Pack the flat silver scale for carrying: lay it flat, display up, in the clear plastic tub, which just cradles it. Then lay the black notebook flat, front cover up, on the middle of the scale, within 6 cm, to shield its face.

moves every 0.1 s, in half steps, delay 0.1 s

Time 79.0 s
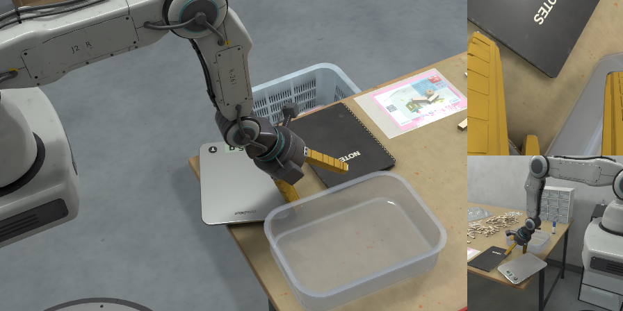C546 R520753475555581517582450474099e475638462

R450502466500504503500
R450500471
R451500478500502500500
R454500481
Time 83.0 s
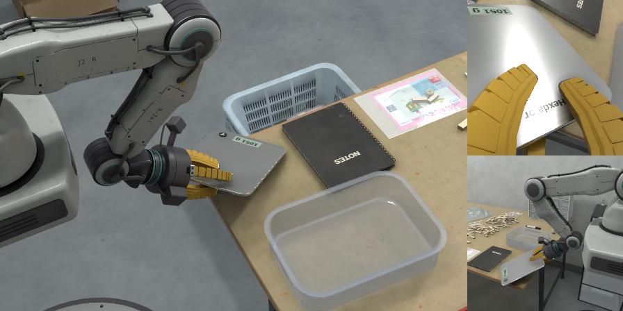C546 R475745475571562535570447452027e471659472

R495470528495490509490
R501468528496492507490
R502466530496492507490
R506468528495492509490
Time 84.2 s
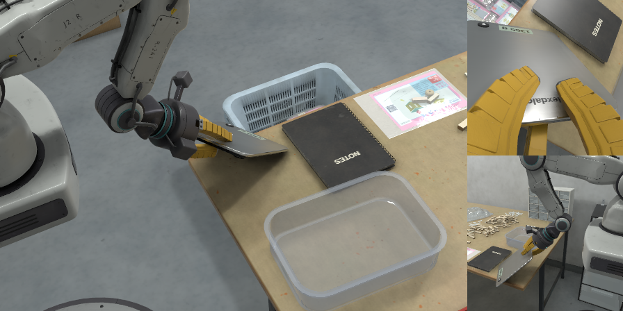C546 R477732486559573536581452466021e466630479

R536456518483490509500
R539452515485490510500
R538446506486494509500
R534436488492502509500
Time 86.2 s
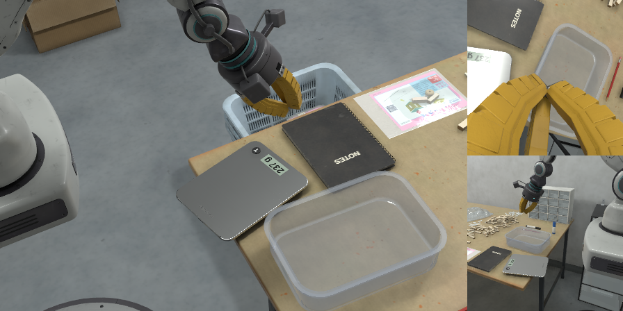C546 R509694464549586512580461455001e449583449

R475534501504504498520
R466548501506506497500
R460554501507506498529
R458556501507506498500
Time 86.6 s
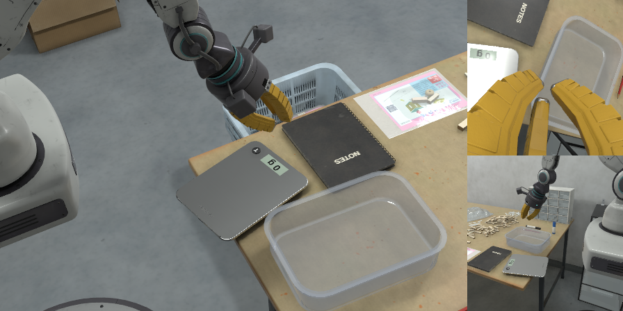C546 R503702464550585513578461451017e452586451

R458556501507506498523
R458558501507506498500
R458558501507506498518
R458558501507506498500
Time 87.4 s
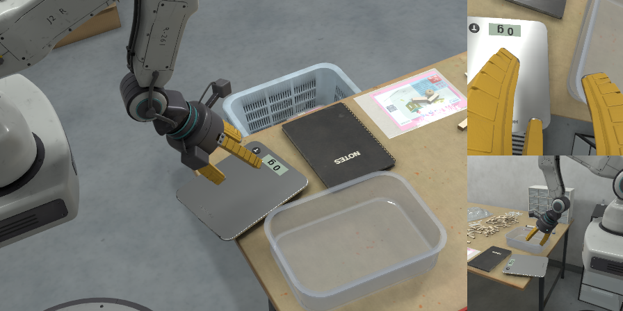C546 R483728465554582518572466440076e469615460

R458558501507504498517
R458558501507504498500
R458554501507504498515
R463548501507504498500
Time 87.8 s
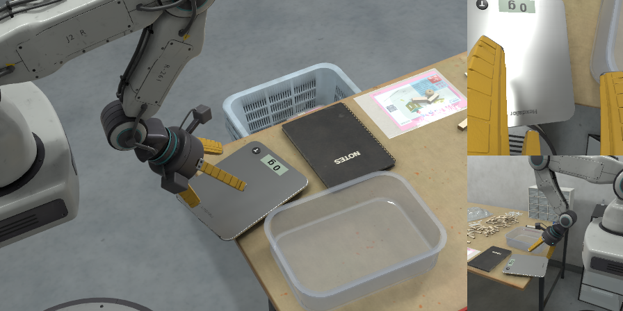C546 R475739465555581520570468436095e473630464

R472538501507502498500
R483522500
hold
hold
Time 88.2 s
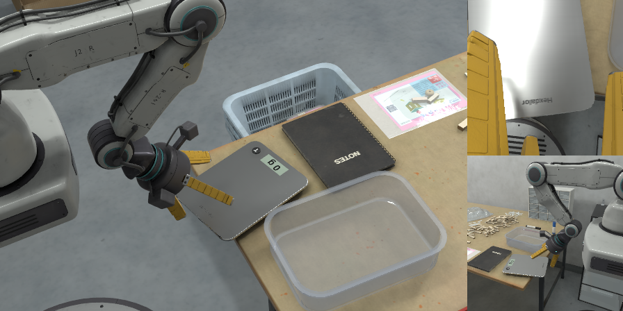C546 R470746465556580522569470434101e474645467

hold
hold
R501500499
R503500500
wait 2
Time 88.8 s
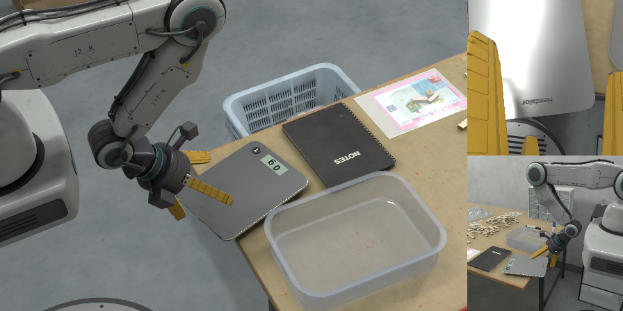C546 R470746465556580522569470434101e474645467

R501504499
R503522500
R506540503501500499497
R509554505503500494500
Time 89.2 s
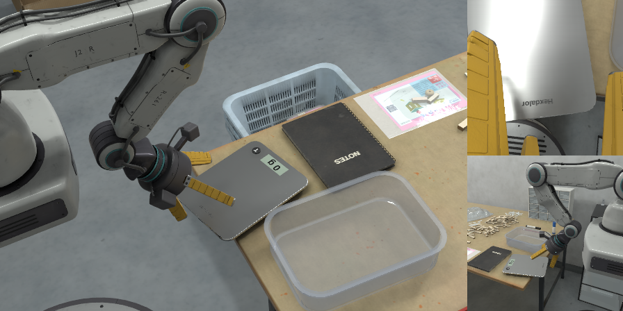C546 R470748466556580522569470434101e474647467

R511556505505500489490
R511544505509500479500
R511528505512498470482
R513516507512498467500
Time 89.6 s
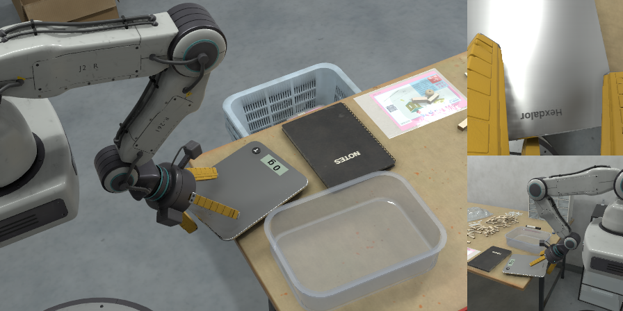C546 R473759467563573525566466433093e472662467

R514508508512498470483
R511504505511500477500
R506502503507500484479
R501498501
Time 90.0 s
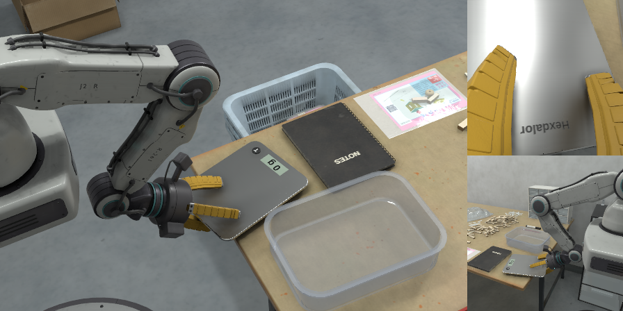C546 R476762469578555531558458430067e468678466

R500492500499498499482
R499482501496496499500
R500470503494496500480
R503458506490494504500
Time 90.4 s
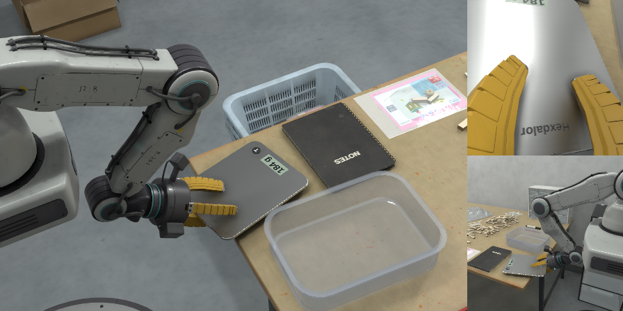C546 R476759469579553532558456431049e468677466

R507450507486492509480
R510450510485492513500
R514450511486492512479
R514456511489492509500
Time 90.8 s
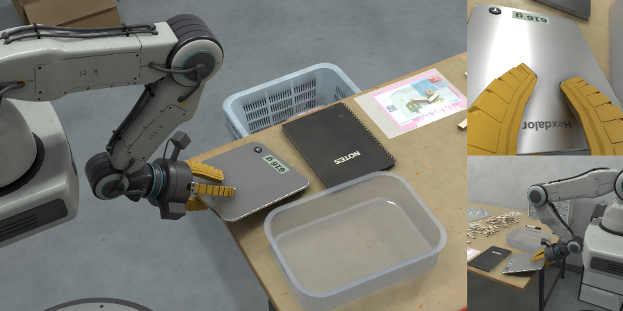C546 R476750471574560532564454438028e471663469

R513464512490494507490
R514468514492494506490
R517466514493494504490
R520462517493494507490
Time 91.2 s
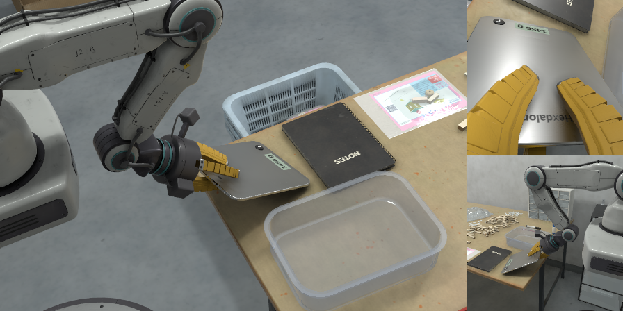C546 R479741474569566531569453445023e472647471

R522454518493494510490
R520442511495498509500
R517436502497500506491
R514440497499502504491
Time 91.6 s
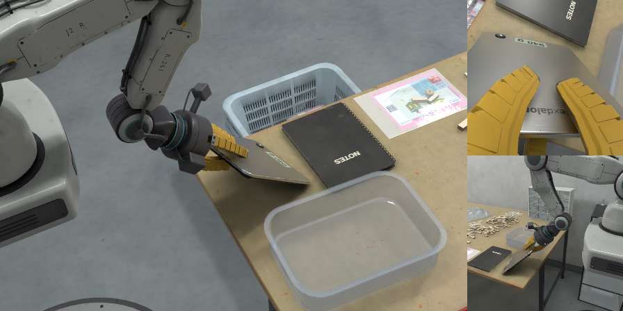C546 R484730477563572529574455450022e469622470

R513450498500502503490
R506470500
R503488500501500499491
R501498499501500499491
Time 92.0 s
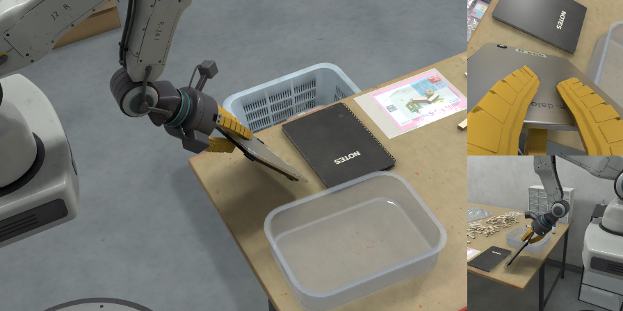C546 R486722477562574528575457449021e466613468

R501498499501500499491
hold
hold
R511476497501502499500
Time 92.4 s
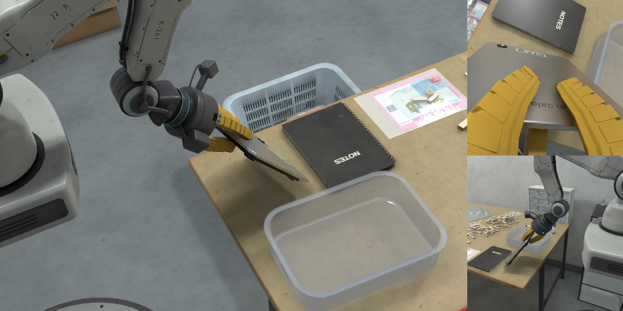C546 R486722477562574528574456449021e466613468

R523452494
R528436491500504497500
R534430488500506497500
R541428484500506500500
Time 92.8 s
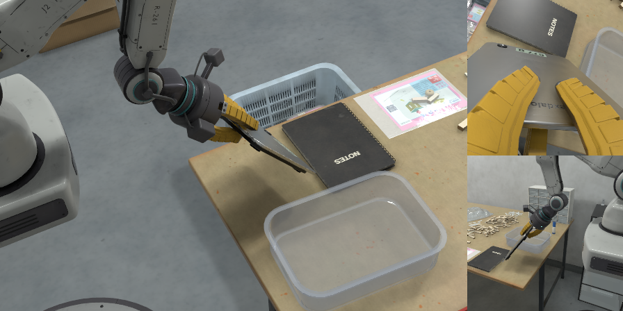C546 R490714476563573526573456448020e462603464

R546432478500508500500
R554450463499512499500
R563468449499514499500
R567486439497516500500
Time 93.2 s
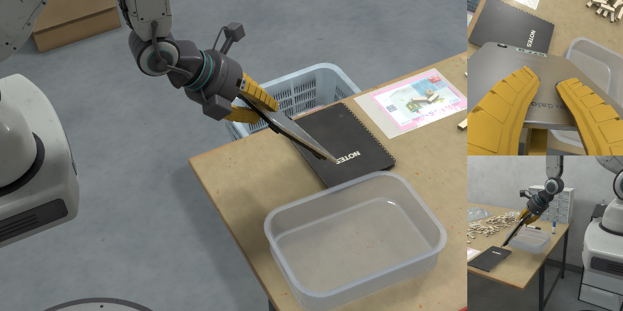C546 R500700471564574521570456444020e454589456

R569496433497516500500
R568502432497514500500
R568500432497514500500
R568500432497514500500
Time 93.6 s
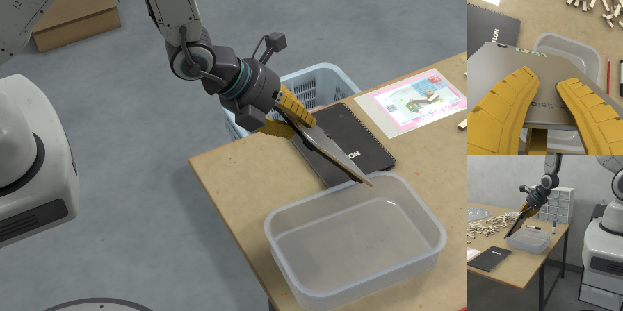C546 R517700456565576511563455437020e458591445

R565502435497512500500
R558500442497510500500
R549498452499508499500
R528498471
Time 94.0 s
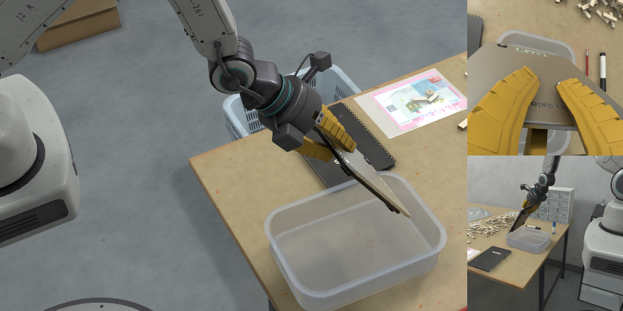C546 R529700444564577504559455433020e461594440

hold
hold
hold
hold
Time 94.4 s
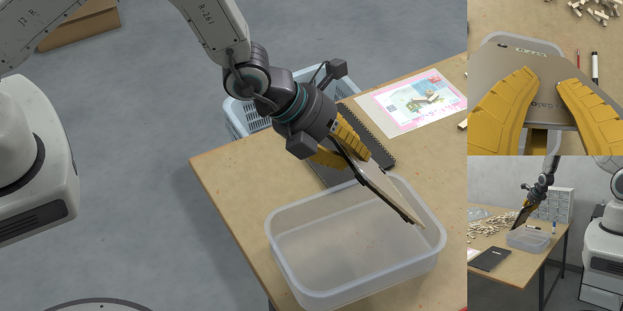C546 R533700441565576502557454432020e462595438

hold
R497496503
hold
hold
R500498500500500500500
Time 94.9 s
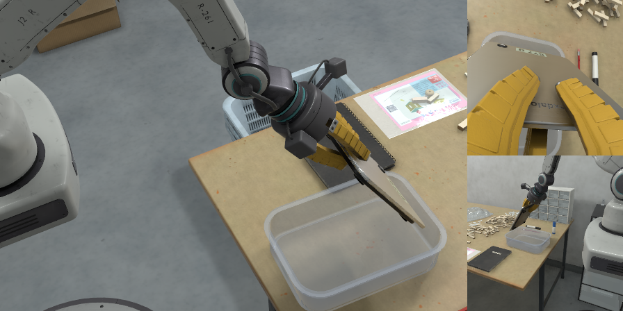C546 R532700441565576502557454432020e462595438

hold
R500500500
R507516501500498503500
R516534501499498507500
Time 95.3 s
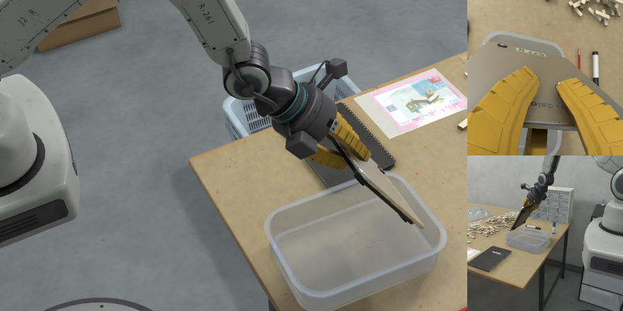C546 R533701441564577502558454432020e462595438

R518550501499498507500
R516556501499500504500
R511558503500500500500
R507556504501500496500
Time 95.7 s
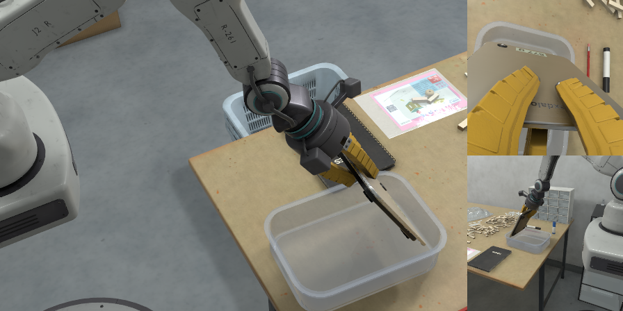C546 R537714441560580502561457433020e469607439

R503554503
R501550501501502496507
R493538493
R483528486501504499515
